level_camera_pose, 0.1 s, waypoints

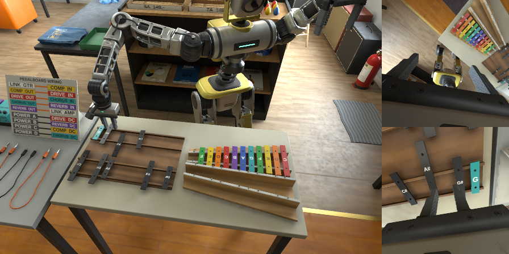R -358 766 782, 0 100 0, -99 0 16, 32. L 437 315 750, 0 100 0, -94 0 -34, 110. Base. Camera 852, 0 70 71, 100 0 0
R410691446500600500401500516032 L609579437500600500406500466110 B500500500

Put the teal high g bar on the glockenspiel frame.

R394695451500600500401500514032 L609578437
